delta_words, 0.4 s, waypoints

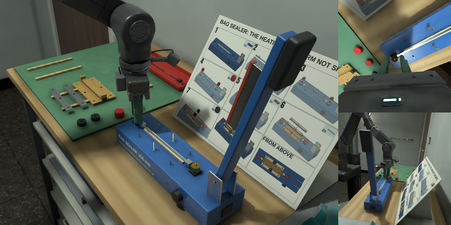R -74 490 728, -1 100 1, 21 1 -98, 29. Base. Camera 571, 0 55 83, 100 -1 0

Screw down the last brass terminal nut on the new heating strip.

R right 0 close 29
